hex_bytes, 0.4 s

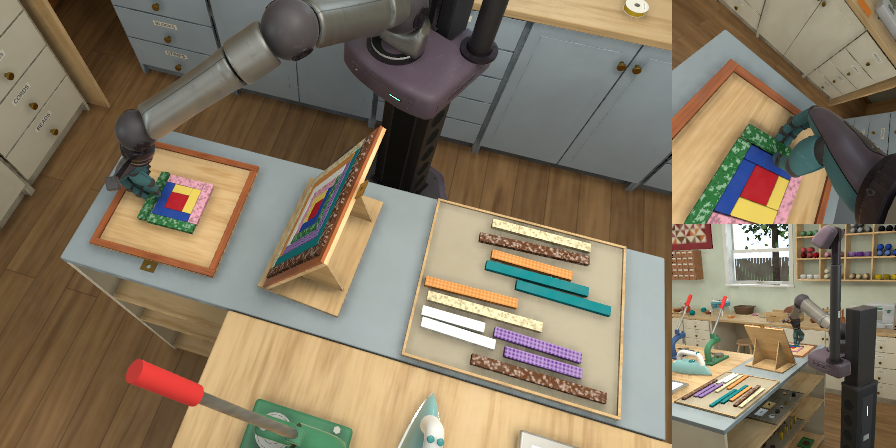R -420 985 583, 29 95 -8, -91 30 29, 17, tips 15 31 124, 24 62 126, 6 63 125, -10 43 56, -22 42 51. Base. Camera 1894, 1 89 45, 100 -1 0

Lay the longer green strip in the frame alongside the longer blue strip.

7FB7F17FF800800800C657EF73A82A80B87C81780886681F800800800800800800800800800
